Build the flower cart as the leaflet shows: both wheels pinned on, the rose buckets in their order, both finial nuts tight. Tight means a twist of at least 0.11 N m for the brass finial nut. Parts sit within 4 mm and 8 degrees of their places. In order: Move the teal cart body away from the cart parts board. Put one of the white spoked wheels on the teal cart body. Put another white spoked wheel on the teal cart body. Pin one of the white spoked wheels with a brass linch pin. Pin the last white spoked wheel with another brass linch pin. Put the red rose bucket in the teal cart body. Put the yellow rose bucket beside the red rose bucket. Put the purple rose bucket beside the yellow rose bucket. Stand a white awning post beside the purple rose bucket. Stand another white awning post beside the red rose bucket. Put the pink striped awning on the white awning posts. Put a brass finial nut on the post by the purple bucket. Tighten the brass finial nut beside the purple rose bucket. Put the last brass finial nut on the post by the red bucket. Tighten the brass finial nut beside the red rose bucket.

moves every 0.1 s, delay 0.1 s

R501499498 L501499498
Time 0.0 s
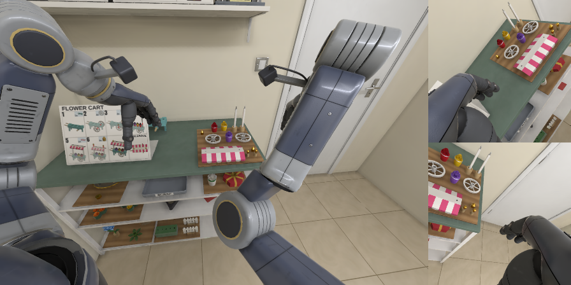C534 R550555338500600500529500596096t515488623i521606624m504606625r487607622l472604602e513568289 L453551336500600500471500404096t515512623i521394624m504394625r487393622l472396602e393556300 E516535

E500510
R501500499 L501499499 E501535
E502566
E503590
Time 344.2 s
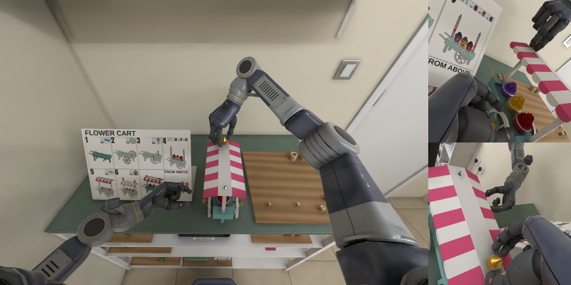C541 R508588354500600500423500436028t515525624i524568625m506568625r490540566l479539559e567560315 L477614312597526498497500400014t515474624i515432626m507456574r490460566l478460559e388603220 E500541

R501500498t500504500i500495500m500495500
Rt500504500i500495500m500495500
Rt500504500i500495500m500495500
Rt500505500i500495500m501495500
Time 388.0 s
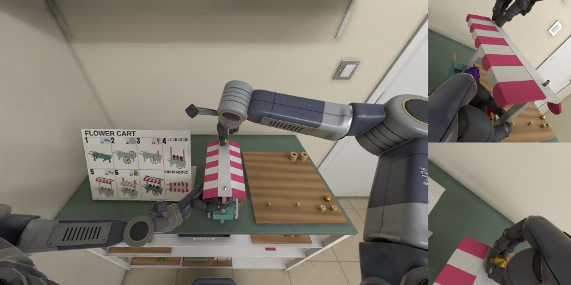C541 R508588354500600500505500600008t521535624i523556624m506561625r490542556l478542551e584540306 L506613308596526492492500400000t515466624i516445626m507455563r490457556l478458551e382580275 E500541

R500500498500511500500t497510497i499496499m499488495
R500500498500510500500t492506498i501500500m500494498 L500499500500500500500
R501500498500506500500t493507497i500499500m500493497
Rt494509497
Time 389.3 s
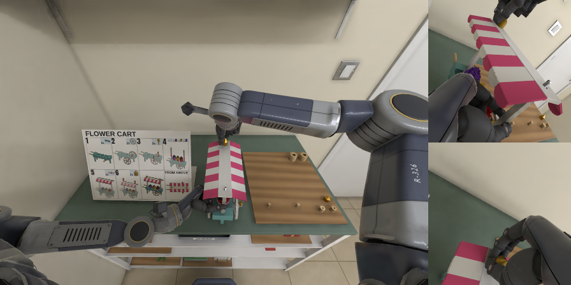C541 R508589354500600501521499598007t523538622i523558624m506564626r490542556l478542551e579538307 L506613308596526492491500400001t515466624i516446626m507455563r490457556l478458551e382580275 E500541

R501499499t494485502i501517501m500511499r500498506l500499503
Rt494488501i501512501m500506500r500500505l501498506
R501499499500501500500t496495501i501504501m500500501r500499503
Ri500499501r500500502l500500503
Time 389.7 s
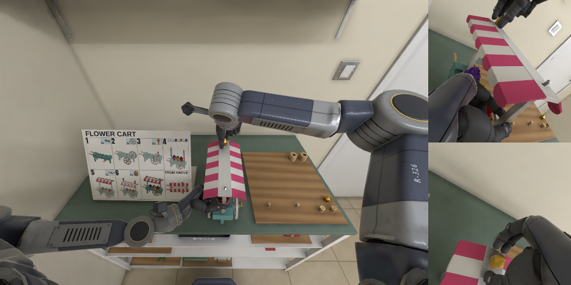C541 R508589354500600500521500598035t517523624i523574625m506574625r490541561l479540556e579538307 L506613308596526492491500400000t515466624i516445626m507455563r490457556l478458551e382580275 E500541

R500499499500500500500r500500502l500500502
Rt499499500i500499500r500500502l500500502
Rt499500500i500499500m500499500r500500502
Rr500500502
Rr500500502
R501499500r500499501
R501498501500499500500
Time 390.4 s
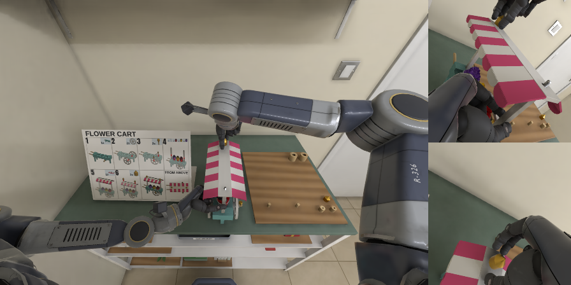C541 R508589354500600500521500598035t515522625i523572626m506572626r490541566l479539559e579538307 L506613308596526492491500400000t516466624i516445626m507455563r490457556l478458551e382580275 E500541

R501498501500493500500
R501499500500486500500e512503495
R501499499500478500500
R500499498500471500500
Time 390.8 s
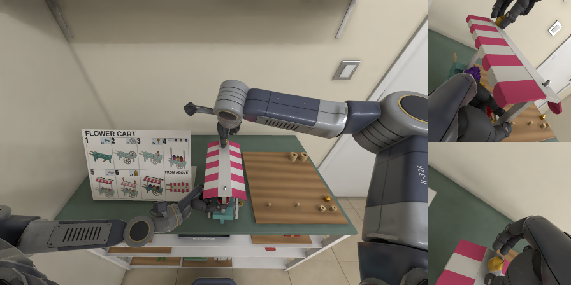C541 R508588354501600500506500600035t515522625i523572626m506572626r490540566l479539559e582538306 L506613308596526492491500400000t516466624i516445626m507455563r490457556l478458551e382580275 E500541

R500499499500468501500e524515492
R501499499500468501500
R501499499500468500500
R501500499500468500500
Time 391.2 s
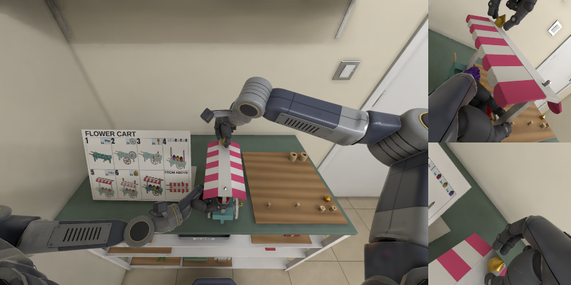C541 R508588354500600500459500591035t515522625i523572626m506572626r490540566l479539559e591545303 L506613308596526492491500400000t516466624i516445626m507455563r490457556l478458551e382580275 E500541

R501500500500468500500e508521498
R500500499500468500500
R500499499500468501500
R501499499501468500500
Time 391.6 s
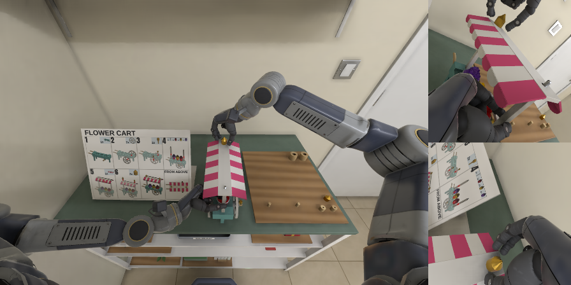C541 R508587354500600500421500561035t515522625i523572626m506572626r490540566l479539559e595553302 L506612308596526492491500400000t516466624i516445626m507455563r490457556l478458551e382579275 E500541

R501500499501468500500e490515508
R500500498500469500500 Le501500500
R500500499500475500500
R500500499500482500500
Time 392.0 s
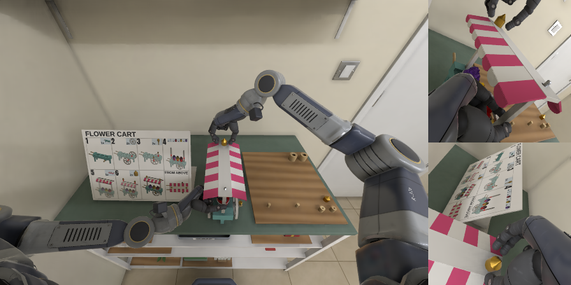C541 R508588354500600500402500519035t515522625i523572626m506572626r490540566l479539559e591561305 L506613308596526492491500400000t516466624i516445626m507455563r490457556l478458551e382580275 E500541

R500500499500490499500
R501501499
hold
R501500499
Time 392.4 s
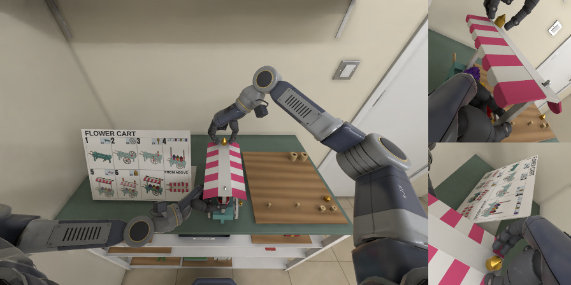C541 R508588354500600500400500506035t515522625i523572626m506572626r490540566l479539559e588563307 L506613308596526492491500400000t516466624i516445626m507455563r490457556l478458551e382580275 E500541

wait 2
R500500498t500504500i500496500m500496500
Rt500505499i500497499m500497499
Rt500503500i500496500m500497500
Rt500505499i500497499m500498499
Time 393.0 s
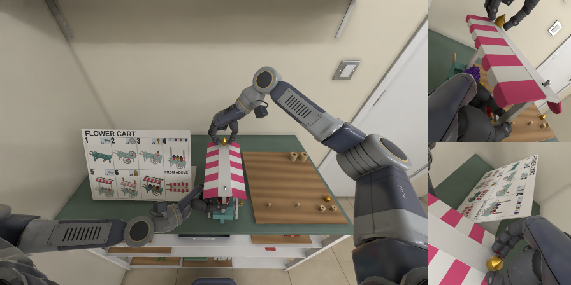C541 R508588354500600500400500507028t515525624i523568625m506569625r490540566l479539559e588563307 L506613308596526492491500400000t516466624i516445626m507455563r490457556l478458551e382580275 E500541

Rt501510498i500495499m500495499r500501498l500500498
Rt500502500i500499500m500499500r499500500l501500500
Rt500497501i500502501r500500501l500500501
Rt499494501m500502501
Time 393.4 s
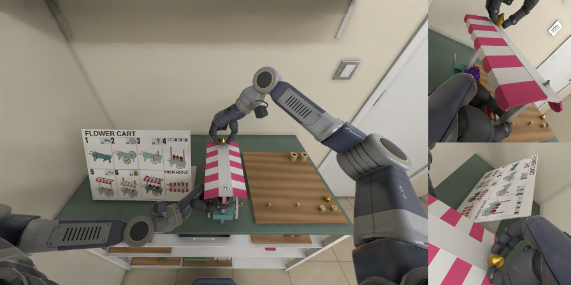C541 R508588354501600500400501507018t516531623i523565625m506565624r490540565l479539558e588563307 L506613308596526492491500400000t516466624i516445626m507455563r490457556l478458551e382580275 E500541

hold
Rt500499500
hold
Rt500505500i500494500m500495500
hold
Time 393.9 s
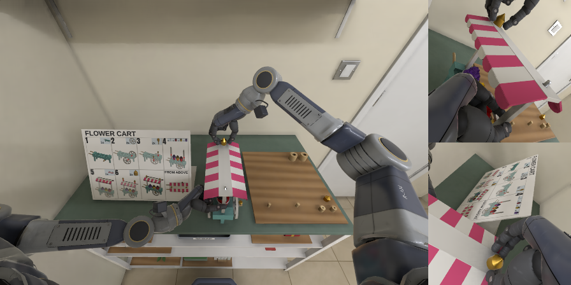C541 R508588354500600500400500507026t515526624i523567626m506567625r490540566l478539560e588563307 L506613308596526492491500400000t516466624i516445626m507455563r490457556l478458551e382580275 E500541

Rt500505500i500494500m500495500
Rt500504500i500494500m500495500
Rt500499500i500494500m500495500
Rt500501499i500498499m500499499
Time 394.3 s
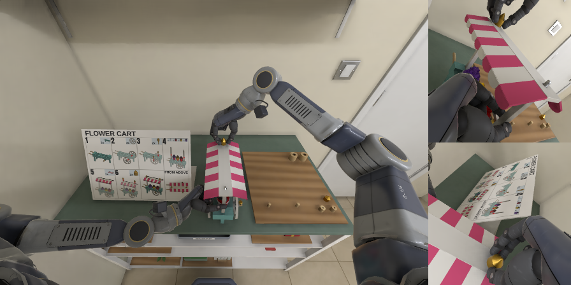C541 R508588354500600500400500507015t515530625i524560626m506561626r490540566l478539560e588563307 L506613308596526492491500400000t516466624i516445626m507455563r490457556l478458551e382580275 E500541

Rt501508498i500498499m500499499r500500499l501500499
Rt501515496i499497498m500498498r500500497l501500497
Rt501515496i499494498m500495498
Rt501513496r500500497l501500497
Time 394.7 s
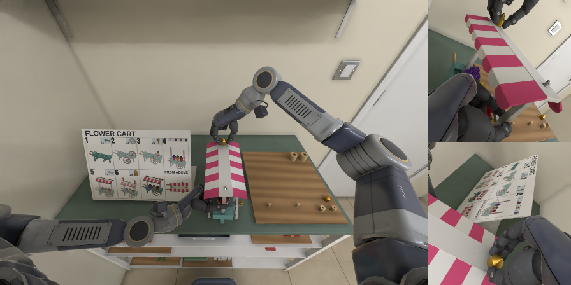C541 R508588354501600500400501507013t515532624i524560626m507561625r490540564l479539558e588563307 L506613308596526492491500400000t516466624i516445626m507455563r490457556l478458551e382580275 E500541

Ri499492497m499493497r500500497l500500498
Rr500500497l500500498
Rr500500497l500500498
hold
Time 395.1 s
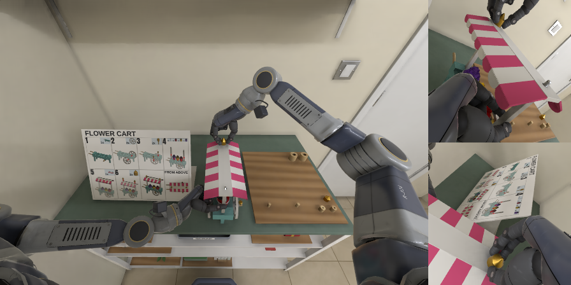C541 R508588354500600500400500507013t515532624i524559625m506560625r491540560l479539555e588563307 L506613308596526492491500400000t516466624i516445626m507455563r490457556l478458551e382580275 E500541

Ri498493498m500494498r500501497l500501498
R500499499500503500500e503497499
R500499499501507501500
R501499498501510500500r499501498l500501498
R501500498500511500500
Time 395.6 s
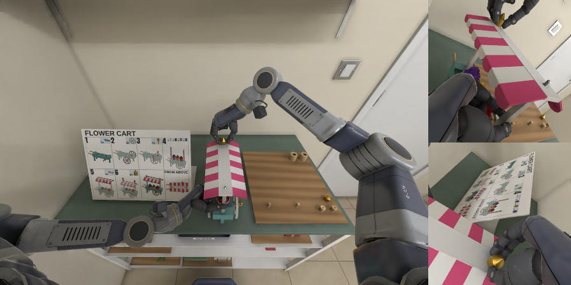C541 R508588354500600500401500512013t515532624i524560625m506560625r491541558l479540553e589562306 L506612308596526492491500400000t516466624i516445626m507455563r490457556l478458551e382579275 E500541

R500499499500511500500
R500499499500511500500r500502499
R500500499500512500500
R500499498500512500500e506493496
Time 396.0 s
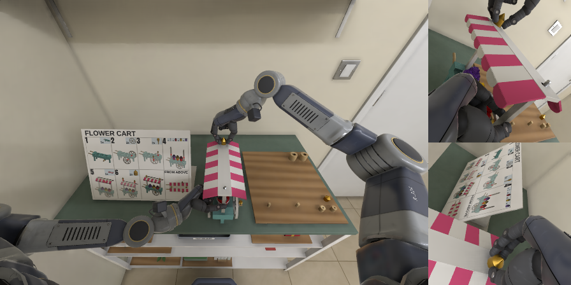C541 R508588354500600500404500528012t513532624i524559625m506561625r490542556l478541551e592561305 L506612308596526492491500400000t516466624i516445626m507455563r490457556l478458551e382579275 E500541

R500499498500511500500t505513497i499495498l500501500
R500499499500511500500
R500499499500509500500
R500499499
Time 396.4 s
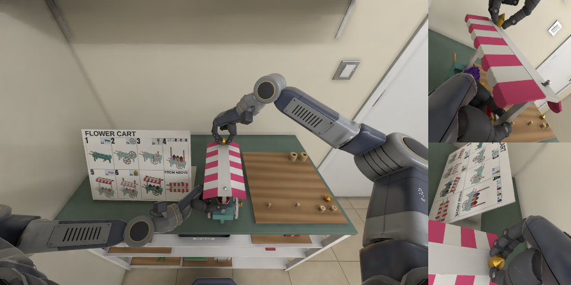C541 R508588354500600500411500545011t512533624i524558625m506561625r490543556l478542551e594559303 L506613308596526492491500400000t516466624i516445626m507455563r490457556l478458551e382580275 E500541

Rt507512497m500493497
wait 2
Rt504506498i499497499m500496498
Rt499500500i499500500m499500500
Rt500499500i500502500m500502500
Rt500498500i500503500m500503500
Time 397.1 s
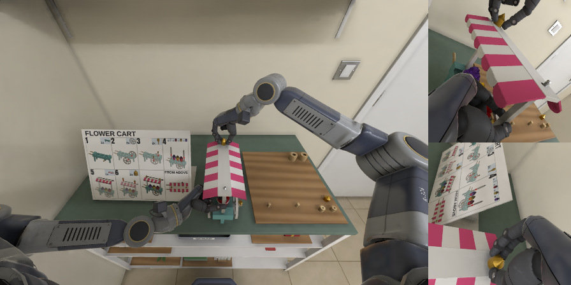C541 R508588354500600500412500548013t512531624i524558625m506561625r490543556l478542551e594558303 L506613308596526492491500400000t515466624i516445626m507455563r490457556l478458551e382580275 E500541

Rt501497500i500504500m500504500
Rt501494500i500508500m500506500r500499502l500499501
Rt502495500r500496504l501498505
Rt502497500r500499505l500499503
